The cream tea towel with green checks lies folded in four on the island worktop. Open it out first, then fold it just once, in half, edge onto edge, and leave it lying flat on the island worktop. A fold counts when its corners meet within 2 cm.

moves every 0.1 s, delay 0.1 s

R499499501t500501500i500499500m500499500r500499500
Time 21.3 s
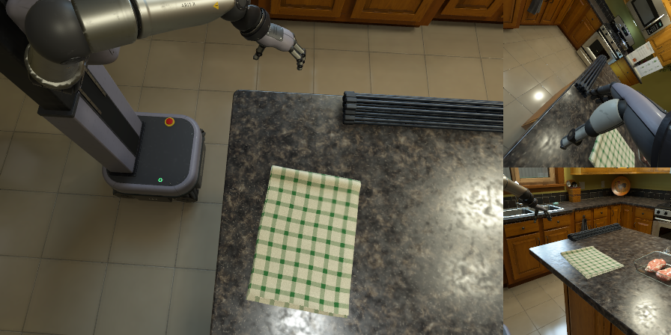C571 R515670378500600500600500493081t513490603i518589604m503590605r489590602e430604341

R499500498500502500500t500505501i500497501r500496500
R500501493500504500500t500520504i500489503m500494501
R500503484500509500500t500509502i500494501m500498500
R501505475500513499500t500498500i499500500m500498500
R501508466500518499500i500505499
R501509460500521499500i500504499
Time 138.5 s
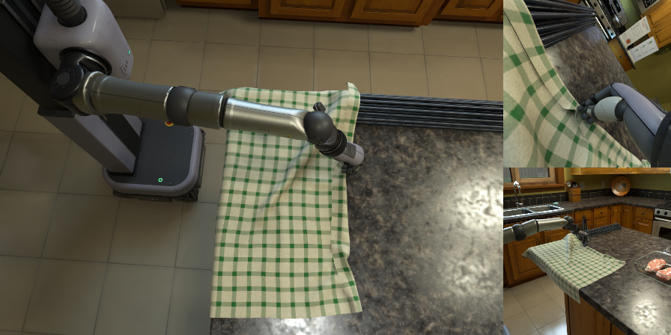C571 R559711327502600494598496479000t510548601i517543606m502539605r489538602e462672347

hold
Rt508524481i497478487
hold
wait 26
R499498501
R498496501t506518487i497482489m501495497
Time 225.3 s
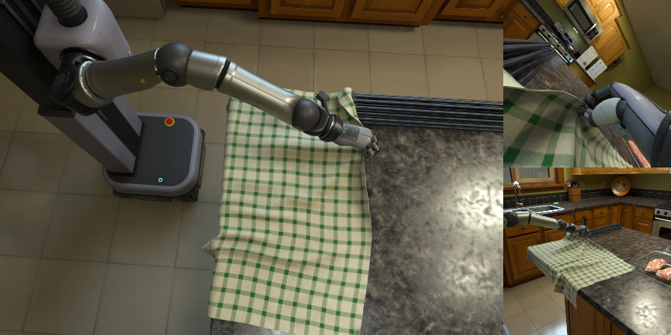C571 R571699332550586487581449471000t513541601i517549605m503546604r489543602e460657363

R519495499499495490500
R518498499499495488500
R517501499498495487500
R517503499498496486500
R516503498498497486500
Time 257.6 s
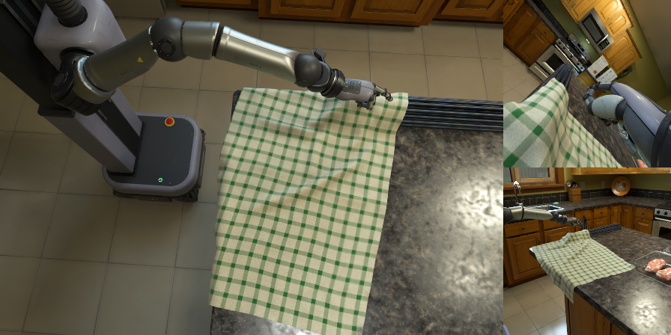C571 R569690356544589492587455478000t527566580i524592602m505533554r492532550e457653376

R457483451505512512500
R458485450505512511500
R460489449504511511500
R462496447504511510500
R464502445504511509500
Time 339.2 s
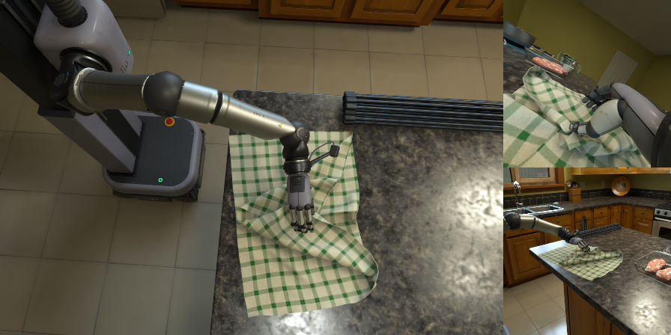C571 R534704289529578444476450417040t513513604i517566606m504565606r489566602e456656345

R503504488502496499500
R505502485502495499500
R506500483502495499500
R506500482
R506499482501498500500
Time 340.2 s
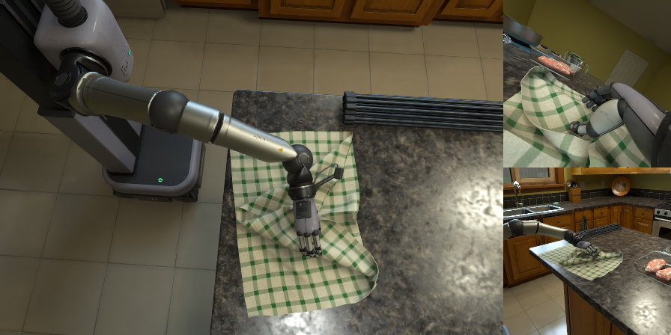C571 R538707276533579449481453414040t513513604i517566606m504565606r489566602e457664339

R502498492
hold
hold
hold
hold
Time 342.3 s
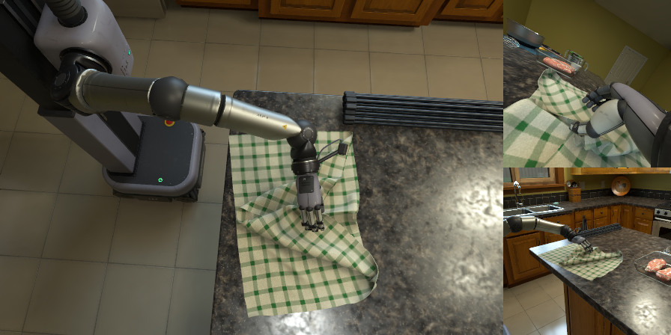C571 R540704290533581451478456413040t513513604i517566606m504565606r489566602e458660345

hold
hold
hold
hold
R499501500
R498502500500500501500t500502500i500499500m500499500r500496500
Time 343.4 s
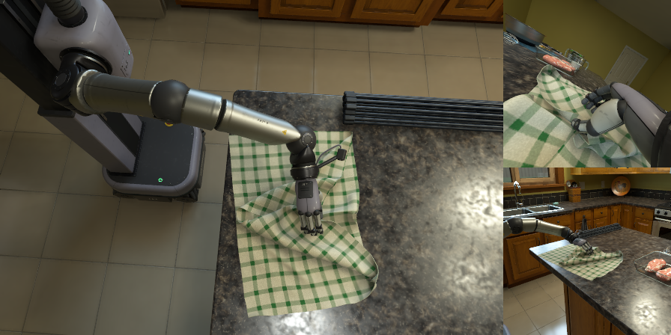C571 R539707288533581451478456413029t513520604i517561605m504562605r489560602e458661344

R500501505t500501501r500495500
R500501505t499497502i500499501m500497501
R500501505t500500501i500496500m500496500r500495500
R500501505t500503500m500495500r500496500
R500501505t500504500i500496500m500495500r500494500
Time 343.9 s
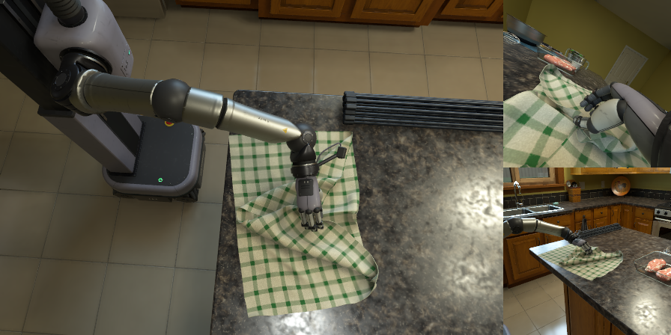C571 R540707290533581451478456413017t513525604i517554605m504555605r489553602e458662345

R500501505t500504500i500496500m500495500
R500500505t500503500i500496500m500495500r500494500
R500500505t500504500i500496500m500495500r500494500
R500500504t500504500i500496500m500495500r500494500
Ri500496500m500495500r500494500
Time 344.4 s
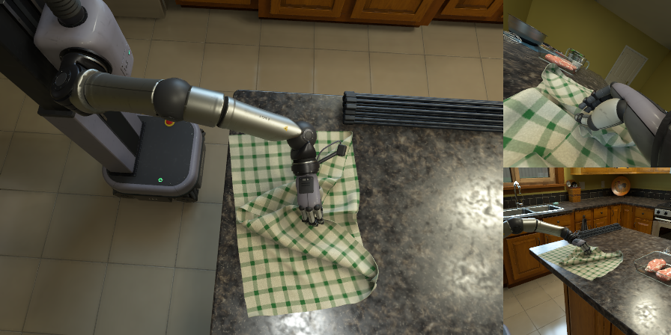C571 R540708291533581451478456413006t513530604i517549605m504548605r489545603e459662345

Rt500504500i500495500m500495500r500494500
Rt500504500i500495500m500495500
Rt500504500i500495500m500495500
Rt500506500i500494499m500494500r500498499
Rt500507499i500493498m500495499
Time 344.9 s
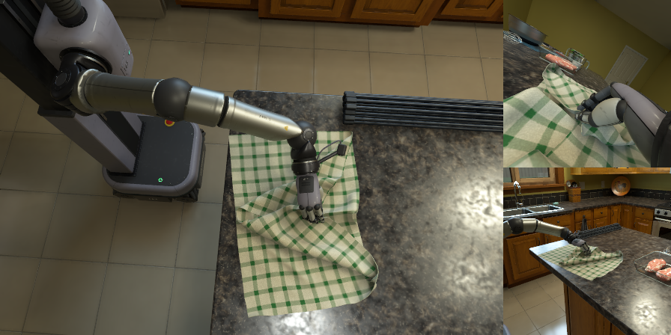C571 R540708292533581451478456413000t513532605i518545606m504542606r489539603e459662346

Rt501514495i499491497m500495497
Rt504530486i498482492m501490494
Rt507542474i496474486m502486491
Rt508544471i497473484m502485491
hold
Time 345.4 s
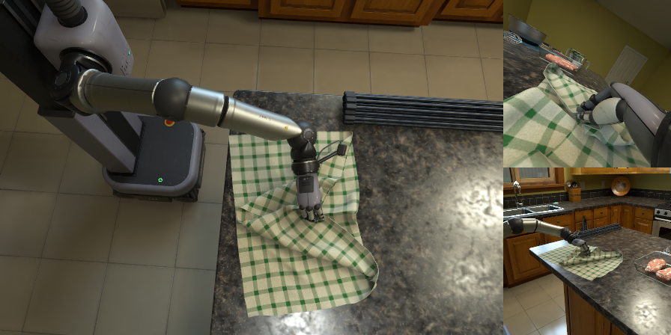C571 R540708292533581451478456413000t510535605i518538604m502541606r489538602e459662346

Rt509542472
Rt508537474i497482488
hold
hold
hold
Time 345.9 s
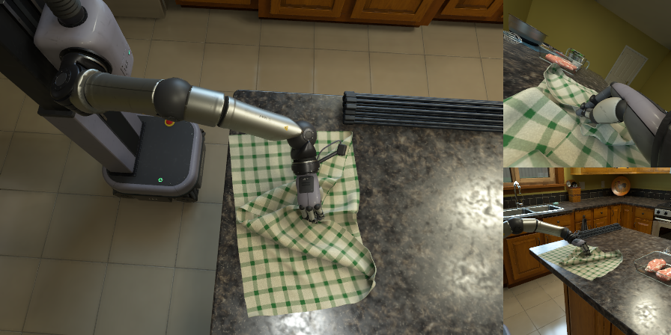C571 R540708292533581451478456413000t511540603i517535603m503542607r489538602e459662346

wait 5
R499495500501500499500
R499491498501501499500
R500486495502503499500
R500484491503504498500
R500486485505504494500
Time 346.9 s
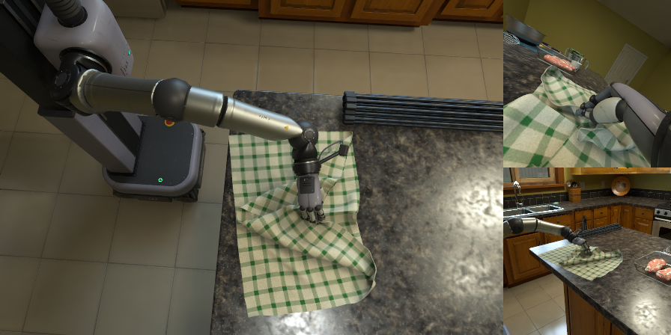C571 R540706290533581452476458413000t510540603i517535603m503542607r489538602e459662345

R501490479505503491500
R501495476505503489500
R501500475504503488500
R502505477503503488500
R502508479501503489500
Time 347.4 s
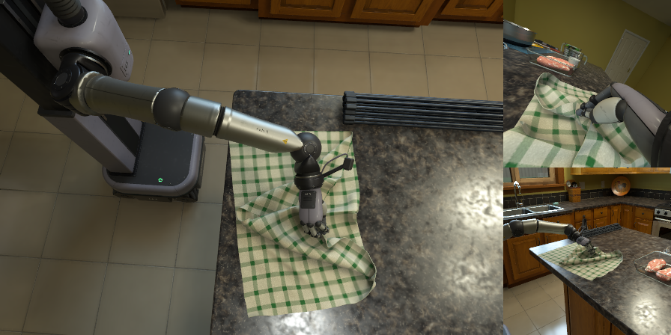C571 R541703281541580456467468411000t510540603i517535603m503542607r489538602e458665341

R502508483501503491500
R501506487500503493500
R500504493
hold
hold
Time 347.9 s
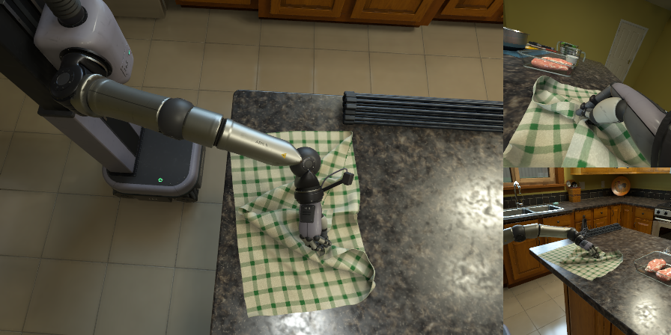C571 R543707275547576455461472412000t510540603i517535603m503542607r489538602e459671339

hold
R499498499t508535475i497482488
R498498498t506525485i498491494m501491493r500505501
R498498498t503500498i500508501m500507499r499515502
Rt502482501i501519503m501514499r500516500
Rt503475503i501519503m502515499r500515500
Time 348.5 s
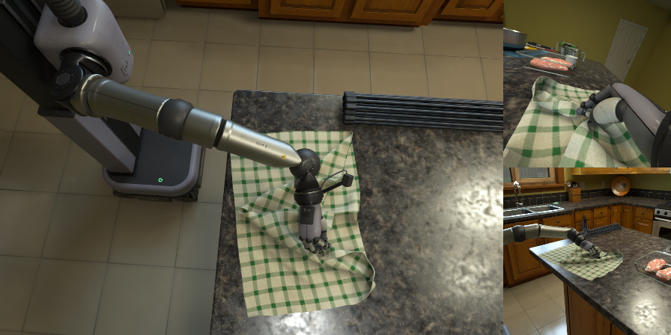C571 R542706274547576455460472412000t510543601i518538603m501546606r489546603e459672339

Rt503472503i501517502m503514498r501507499
Rt502485501i499511500m501507499r501506500
Rt500497500i499505500m501502500
Rm500499501r500503500
hold
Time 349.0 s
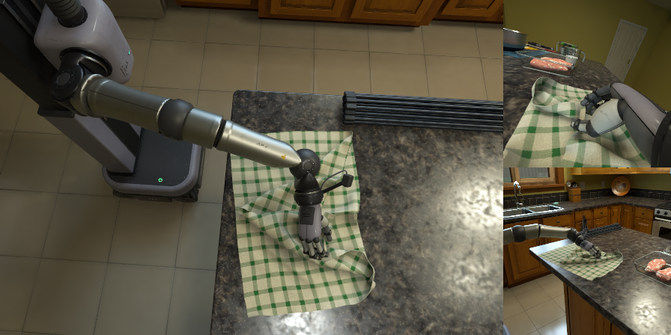C571 R542706274547576455460472412029t513518604i518558605m504560605r490558603e459672339

Rt500502500
Rt500501500
hold
R499498501
R500491501
R500482501t500497500i500504500m500503500r500503500
R502472505500498501500t500495500i500505500m500505500r500505500
R503465512499497503500
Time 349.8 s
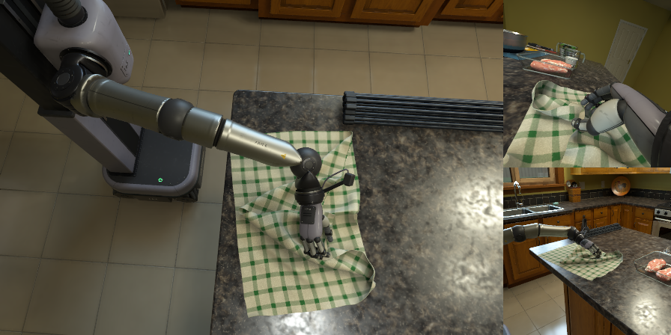C571 R543703274547576455461472412029t513519604i518560605m504560605r489561602e459671339

R504468523497493506500
R503477533495489510500i500501500e493465506
R503489538493488511500e492467508
R503498539493490511500e495477511
R503506537493492509500
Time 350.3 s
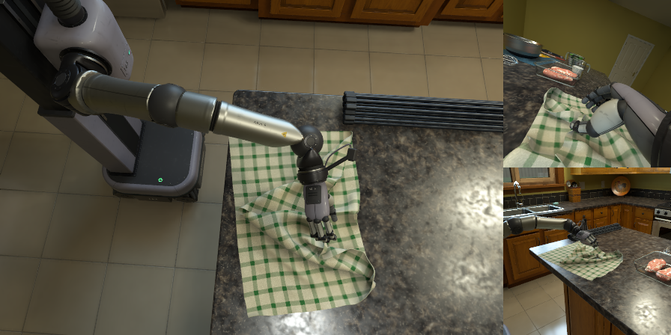C571 R544694285544578456475464410036t513515604i518563605m504564605r489564602e457661341

R503511534493494508500
R502511527494496506500
R502509520495497504500
R501506512
hold
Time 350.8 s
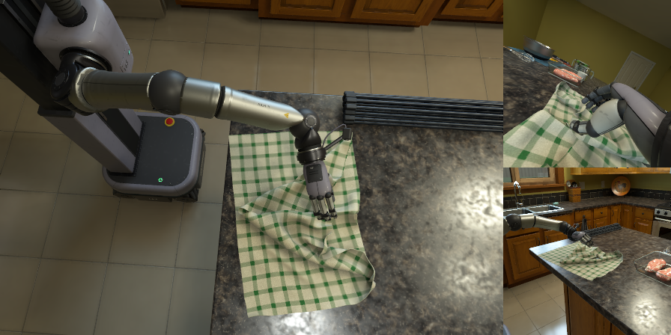C571 R546698296540578452485454413036t513515604i518563605m504564605r489564602e458658347

R499500503
hold
hold
R501504501498501501500t500497500i500503500m500503500r500503500
R502509501496502501500t500496500i500504500m500504500r500504500
R503513500495503501500
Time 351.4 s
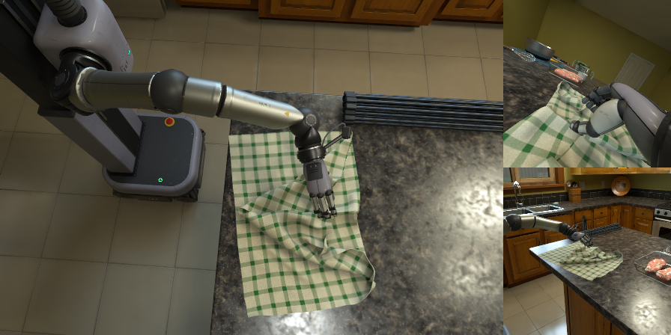C571 R546699297539578451486452413038t513514604i518565605m504565606r489565602e458658348

R502513499496502501500
R500512497
R499510495
R499507493
R499504492
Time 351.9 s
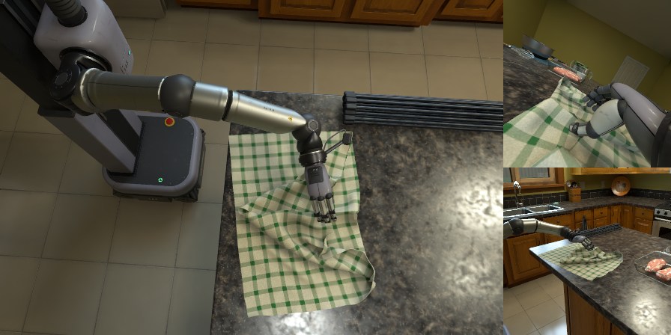C571 R547705295537576447484449416044t513511604i518567605m504568606r489568602e461665349

R499502492
R499500492
R498499493
R498499494
R499499496
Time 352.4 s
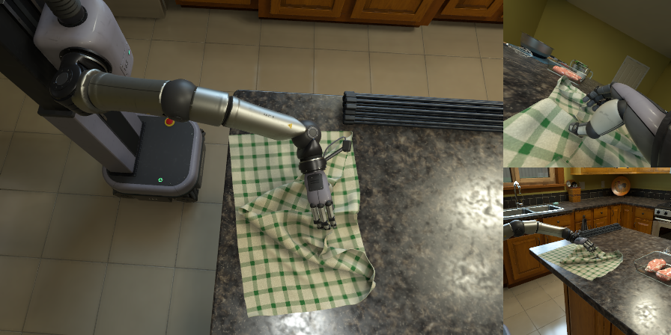C571 R547706292537576447484449416044t513511604i518567605m504568606r489568602e461667348

hold
hold
hold
hold
R499498499499501500500
R499498497
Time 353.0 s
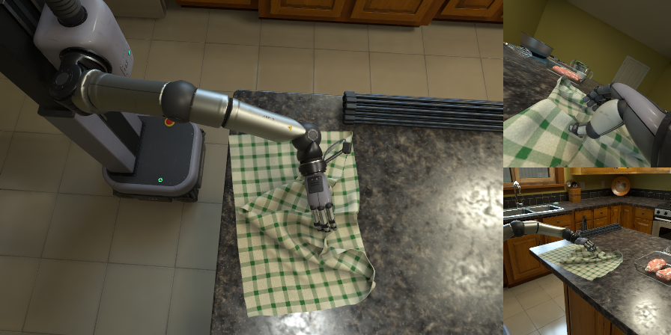C571 R547706291537576447484449416044t513511604i518567605m504568606r489568602e461667347

R500498496499501499500
R500497495
R500497495
R499498495
hold
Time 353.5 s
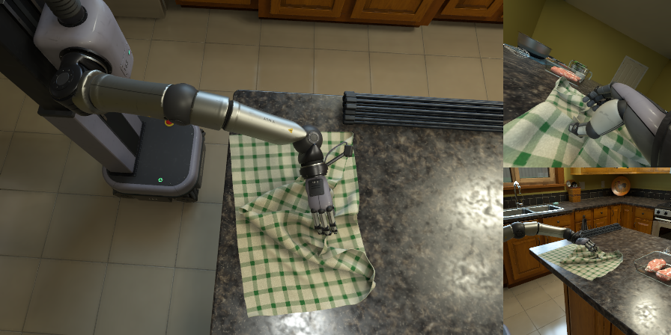C571 R547706288537575446483448416044t513511604i518567605m504568606r489568602e461669347

hold
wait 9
R499496501
R499492502
R499485503
R499479503t500502500m500499500r500497500
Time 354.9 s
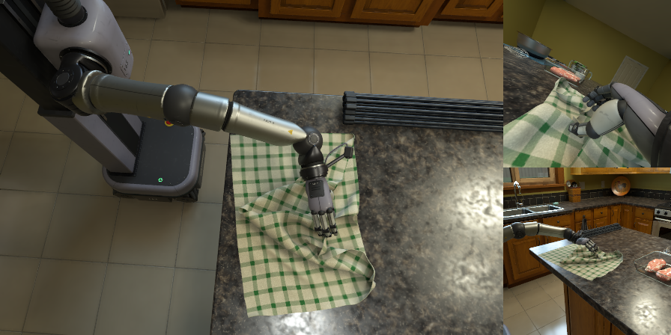C571 R547705288537575446483448416044t513511604i518567605m504568606r489568602e461669346

R499476503500499501500t500507500i500497500m500498500r500494500
R498476503500498502500t500502500i500499500m500499500r500498500
R497481502501492505500i500499500m500498500
R495485502503486508500e483466486
R494490502504482510500
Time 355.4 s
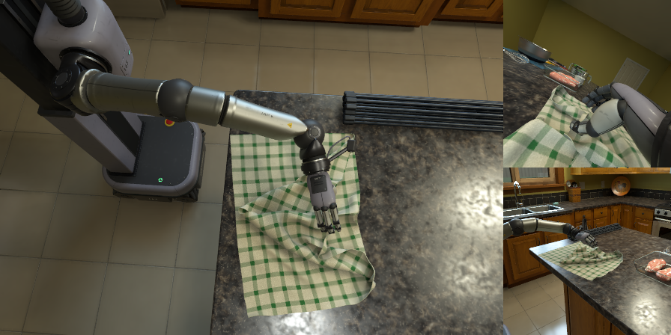C571 R547697288537576447487448416039t513514604i518566605m504567606r489565602e460663346

R493493502505480511500
R494494502504479511500
R494495502504478511500
R493495501504478511500
R493495501505479511500
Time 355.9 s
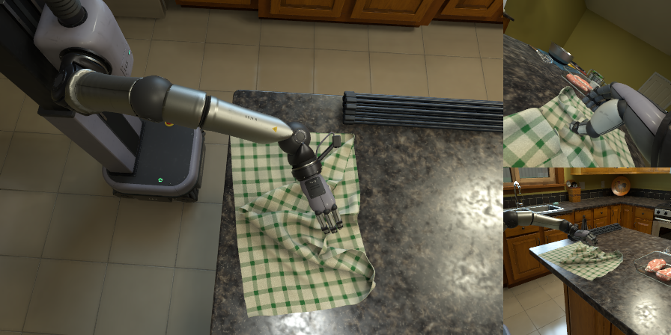C571 R545694289537585462519453414040t512513604i518566605m504565606r489566602e451650339

R493494501505479512500
R494494501504479512500
R495495501504479511500
R495495501504479511500i500499500r500498500
R496496500502479511500t501507499i500496499m500497499
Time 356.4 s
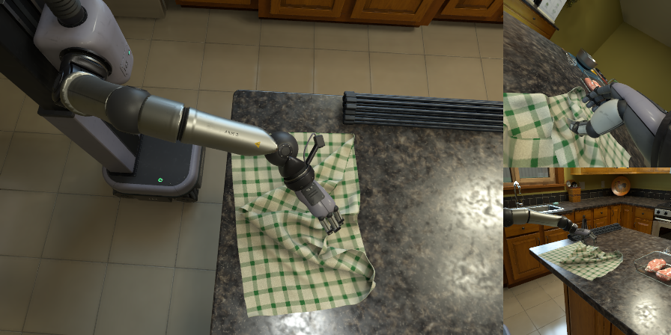C571 R542693290531593479551465422040t512513604i518566605m504565606r489566602e443646330

R497498500500479510500t500502500i500498500m500498500
R499500500497479509500t501510499i500495499m500497499
R501503500494478508500t500498500i500501500m499500500
R502504500491478507500i500501500
R502505500490478507500
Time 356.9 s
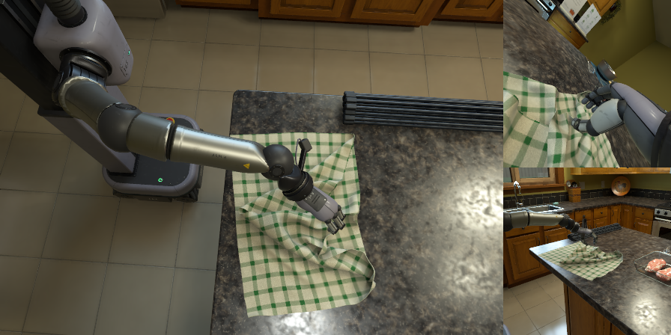C571 R541693290523596486576474441030t513520604i518562605m504563605r489564602e439649323

R503505500490479506500m500501500
R503506500490479507500
R503506499490479507500
R503506500491478507500
R502505500491478506500
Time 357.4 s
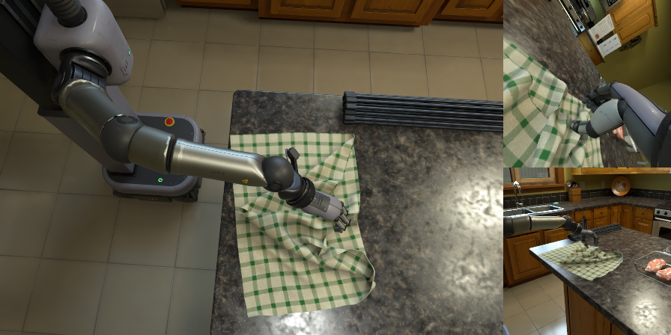C571 R543696289518596479593476471036t513515604i518564605m503564605r489564602e439655319

R502505500490478506500
R502505499490478506500
R503506499490479506500
R503506500491480506500
R502505501491481506500
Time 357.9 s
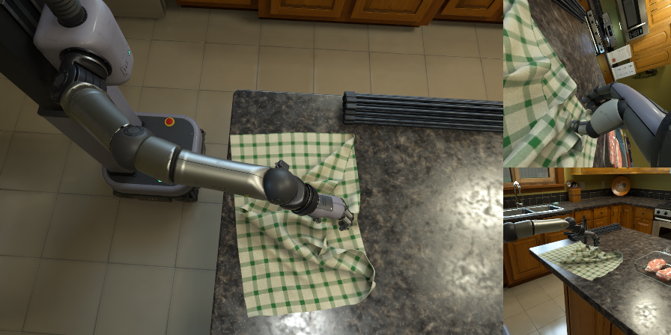C571 R544698288517594471598483504036t513515604i518564605m503564605r489564602e442661318

R501504501493484505500
R501503500495488503500
R500501501497493502500
hold
hold
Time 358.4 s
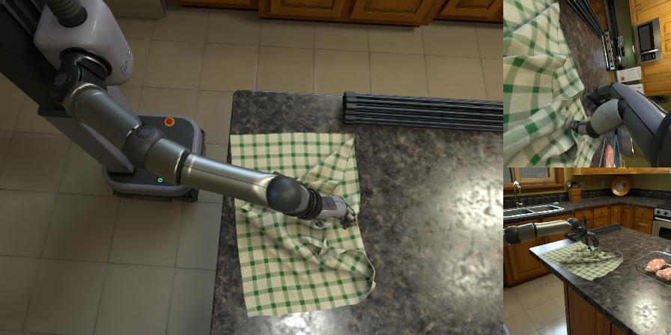C571 R545701288518593467596491526036t513515604i518564605m503564605r489564602e446666320

hold
hold
R500500501501502499500t500504500i500496500m500496500r500494500
R501500502504503498500
R502502504507506497500t500504500i500496500m500496500
R503504506510509495500t500503500i500496500m500496500
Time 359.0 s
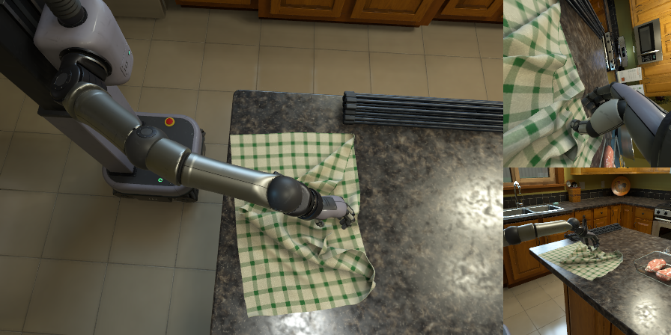C571 R545701288518593467596490525031t513518604i518561605m503561605r489560603e446666320

R503507506511510495500t500508499i500496500m500498500
R503509506511510495500t500501500i500498500m500498500
R502511505t501510498i500494499m500497499
R501512504504504498500t502521493i500487496m501492498
R500510502t500504500i500497500m500499500
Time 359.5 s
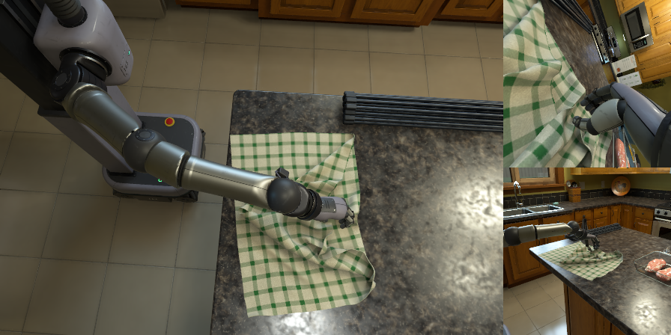C571 R547704290520595478598482511021t513523604i518556605m503558605r489558602e445667319

R499508501t499492502i500505501m500502501
hold
Ri500506501
hold
hold
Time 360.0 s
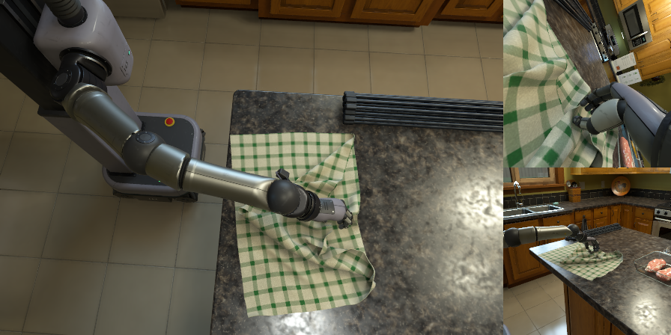C571 R547708290521596479598481510022t513523604i518557605m503557605r489558602e445668318

R499499501
R499500501
R499502501
R499503501
R499503501
R499503501
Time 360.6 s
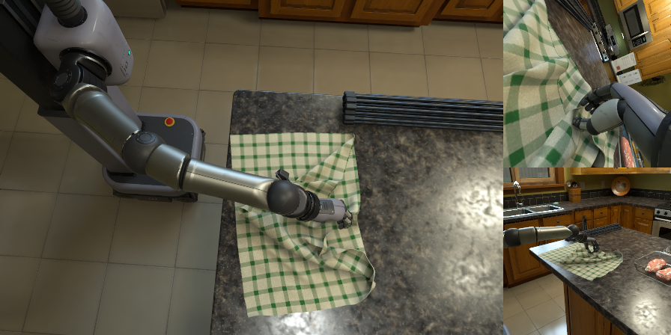C571 R547708290521596479598481510023t513522604i518557605m503557605r489558602e445668318

R499503502
R499503502
R499503502501499500500
hold
Rt501499501
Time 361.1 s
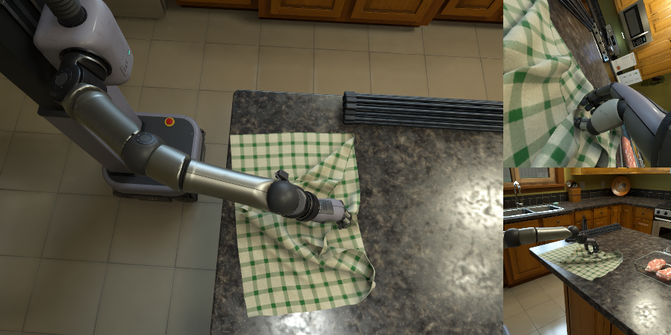C571 R547710291521596479598481510023t512522604i518557605m503557605r489558602e444669318

R500499501500500500500t502498501
hold
hold
Rt503497500
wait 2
Rt502498501
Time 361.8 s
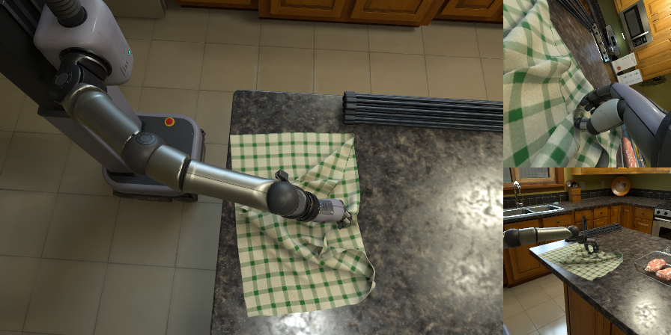C571 R547710291521596480598481510024t513521604i518557605m503557605r489558602e445669318

R499500501t501503500i500498500m500499500r500495500
R498500501t502520494i500489497m500494498r500494500
R497500500t504534484i499480493m500489496
R496500500t505537479i499478490m501488495r500496500
R495499500t504524485i499484493m501490497r500497500
R495499501t503520488i500483493r500497500
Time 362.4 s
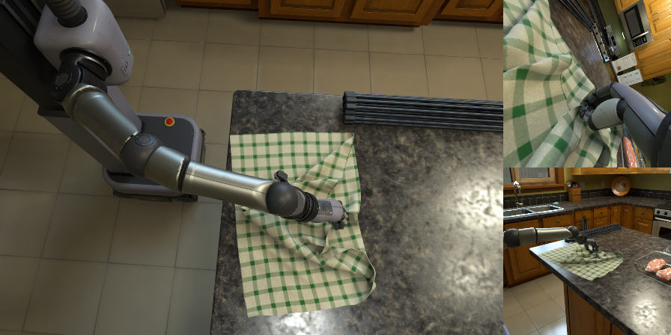C571 R546710290521596480598481510000t514541598i516548603m504549602r489551603e444668317

R495499501t504520488m500493498r500497500
R496500501t504521486i501481491m500492497r500497500
R496501500t505522486i502479491m500491497r500496500
Rt505522485i501479490
Ri498480490m500491496r500497500
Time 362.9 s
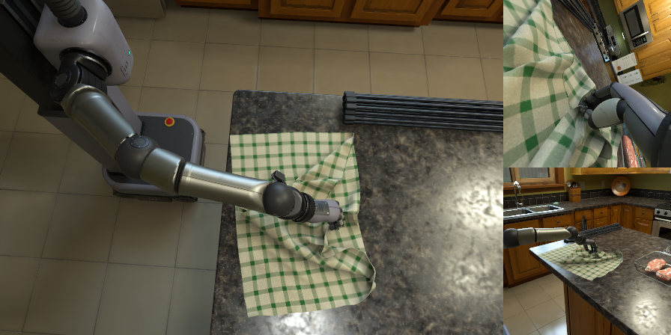C571 R545710290521596480598481510000t514543598i518547604m503546603r489547603e442668315

Rt504523485i498479490m501491496r500497500
Rm501491496
Ri498478489
Rt503523484m500491496r500498499
Rt504524483i498477488m500490495
hold
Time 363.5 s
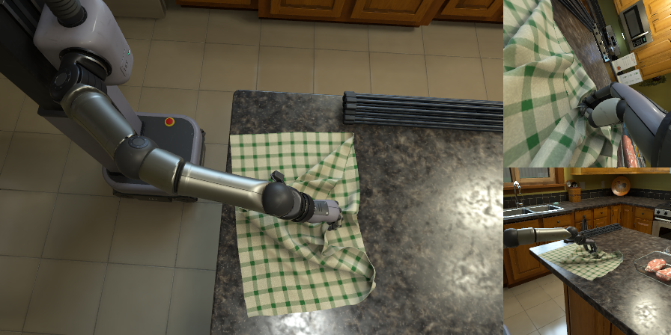C571 R544710290521596480598481510000t514544599i518548605m504545604r489543602e442667315

Rt504524483r500499500
R500499501i499476488
R499498501
R499496500m501490495
R498493500t504525482r500499500
R498488500
R496483500i499476487
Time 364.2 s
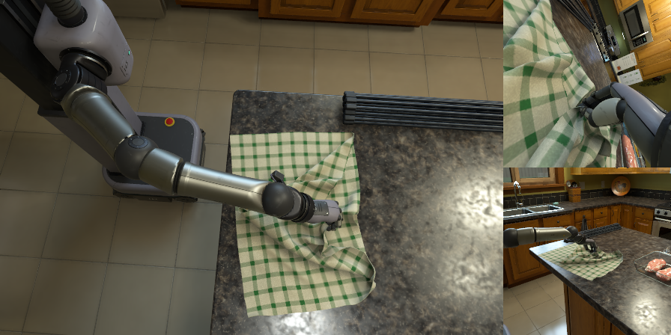C571 R544709290521596480598481510000t514543600i517547605m504544604r489541602e441667315

R494480500
R492477499
R490475498
R490477498
R491481498
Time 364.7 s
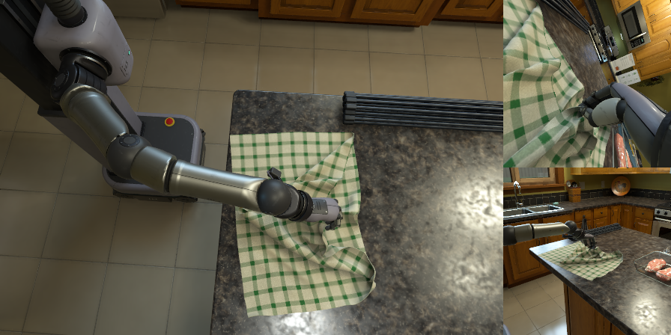C571 R542701289521596480598481510000t514543600i517547605m504544604r489541602e439663314

R494487499
hold
hold
R499498501
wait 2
R495494500499499499500
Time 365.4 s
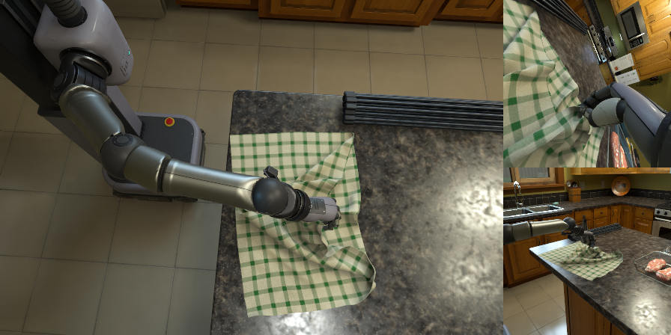C571 R540697289521596480598481510000t514543600i517547605m504544604r489541602e437661314

R490488498498499498500
R480478494497497497500
R472469490497496496500
R466463485496494494500
R463462481494493493500
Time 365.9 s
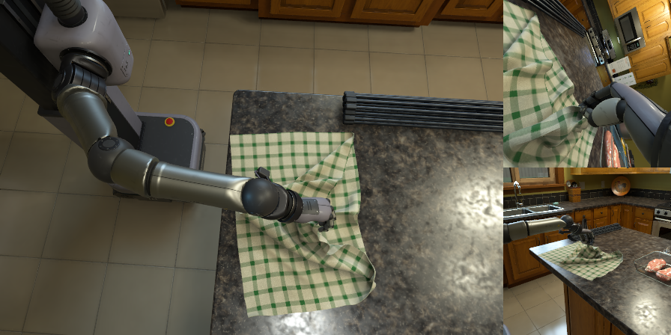C571 R535691287524595478597479513000t514543600i518547605m504544604r489541602e430659310

R462465476493492492500
R462470472493491492500
R463481468493491491500
R464493464493491491500
R466505460492491491500
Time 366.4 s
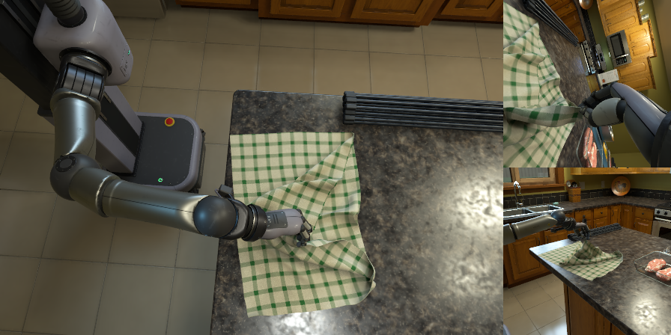C571 R520678276537589473591470526000t514543600i518547605m504544604r489541602e414661302

R468515458492491491500
R471524458493491491500
R474530459493492492500
R477537461494492492500
R480540464494493493500
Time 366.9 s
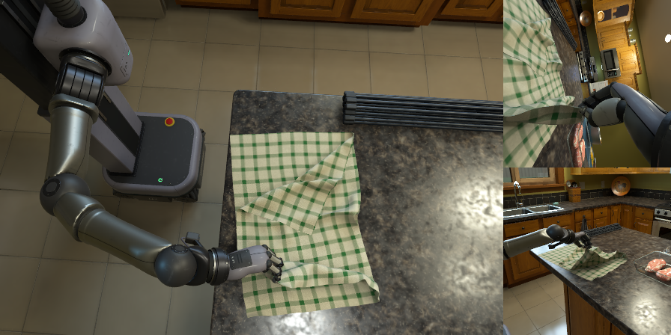C571 R508684258552580470583462541000t514543600i518547605m504544604r489541602e405673297

R483543467494494493500
R485541471494495494500
R488534477495496496500
R492524484497497497500
R496513492
